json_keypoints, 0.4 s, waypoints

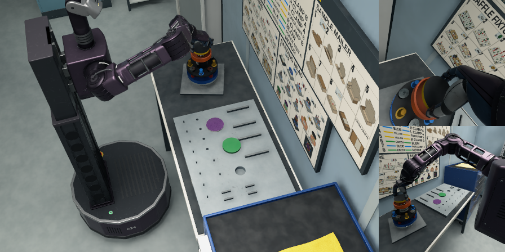R 515 80 207, 0 0 -100, 99 16 0, 68, tips 14 -1 105, 20 80 105, 5 80 105, -9 35 47, -18 35 43. Base. Camera 130 -1399 1577, 12 61 -78, 96 -28 -7
{"arm": {"points": [514.6, 79.9, 327.1, 471.3, 73.2, 207.0, 558.3, 87.7, 207.2], "thumb": [13.7, -0.7, 104.6], "index": [20.3, 79.9, 105.4], "middle": [4.9, 80.3, 105.3], "ring": [-8.6, 35.1, 47.4], "little": [-18.1, 35.0, 42.7]}, "base": [0.0, 0.0, 0.000]}

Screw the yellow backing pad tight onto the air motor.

{"arm": {"points": [515.6, 80.1, 327.7, 479.0, 78.5, 207.6, 552.4, 82.9, 207.7], "thumb": [14.6, 35.3, 100.6], "index": [18.0, 61.3, 105.5], "middle": [5.3, 63.3, 103.3], "ring": [-8.7, 36.1, 46.4], "little": [-17.6, 34.2, 43.3]}}
